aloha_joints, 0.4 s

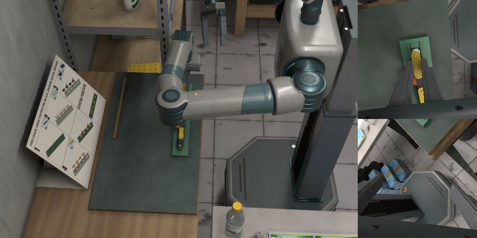R joints 45 83 -54 136 -65 59 -172, 359 -247 105, -8 68 -73, 51 -60 -61, 128. L joints 89 13 -95 111 87 -86 7, 480 -37 59, 0 0 -100, -100 4 0, 15. Torso joints 692. Base. Camera 399 1239 1496, 5 -61 -79, -100 -5 -3
[1.549, 0.224, -1.652, 1.941, 1.519, -1.492, 0.113, 0.12, 0.790, 1.448, -0.942, 2.366, -1.140, 1.035, -3.000, 1.00, 0.692, 0.000, 0.000, 0.000]

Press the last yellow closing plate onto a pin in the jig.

[1.536, 0.223, -1.662, 1.937, 1.505, -1.486, 0.111, 0.00, 0.791, 1.446, -0.942, 2.363, -1.139, 1.037, -3.001, 1.00, 0.692, 0.000, 0.000, 0.000]
